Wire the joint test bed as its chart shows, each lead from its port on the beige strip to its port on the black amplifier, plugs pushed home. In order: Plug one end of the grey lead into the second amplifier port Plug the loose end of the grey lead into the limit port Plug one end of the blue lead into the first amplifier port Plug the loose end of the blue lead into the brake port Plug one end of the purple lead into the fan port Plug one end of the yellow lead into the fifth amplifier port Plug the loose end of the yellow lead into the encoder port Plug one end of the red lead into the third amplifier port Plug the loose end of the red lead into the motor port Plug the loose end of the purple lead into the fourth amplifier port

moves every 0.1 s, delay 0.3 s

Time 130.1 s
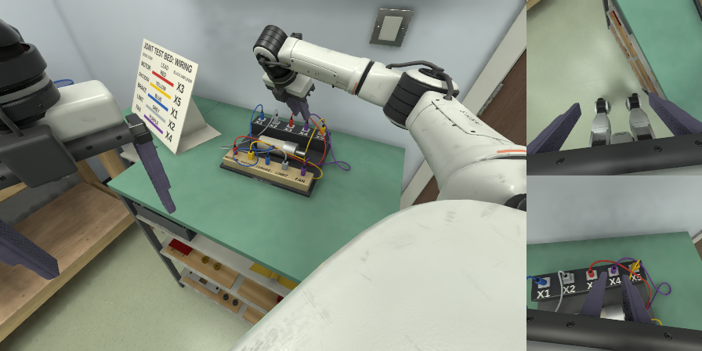C544 R530582408539582542573500432028e565539339 L453562287500600500576500565128e403506232 E460544

R500482481e506486498
R500492489e503494499
R500498497
hold
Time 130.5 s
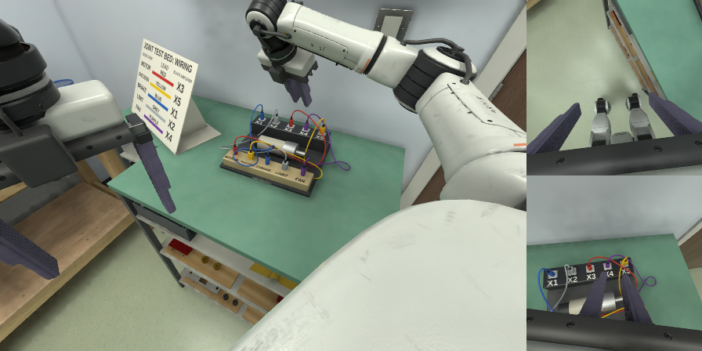C544 R528568398539582542573500432028e568531339 L453562287500600500576500565128e403506233 E460544

hold
hold
hold
hold
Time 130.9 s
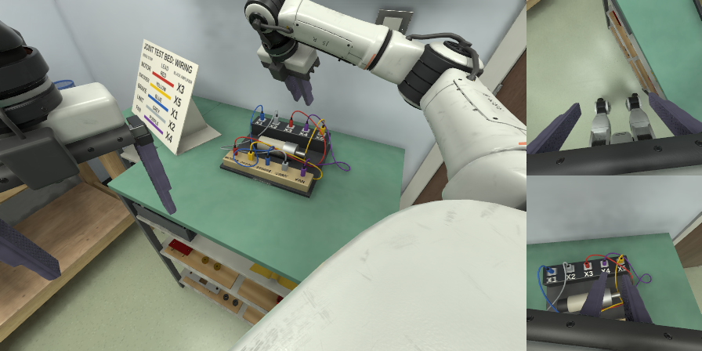C544 R528568396540582542573499432028e568532338 L453563287500600500576500565128e403507232 E460544

hold
hold
hold
hold
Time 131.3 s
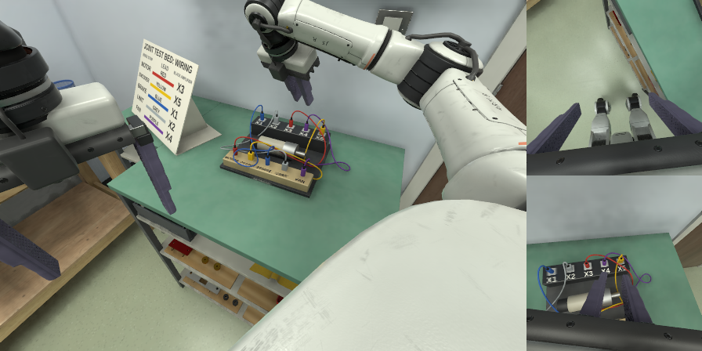C544 R528568396540582541573499431028e568532338 L453563287500600500576500565128e403507232 E460544

hold
hold
hold
hold
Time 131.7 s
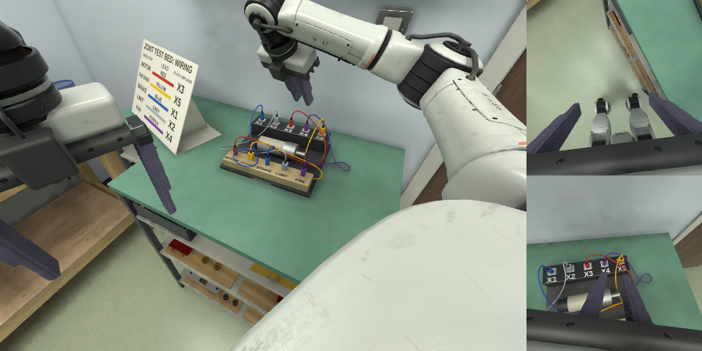C544 R528568396540582541573499431028e568532338 L453563287500600500576500565128e403507232 E460544

done
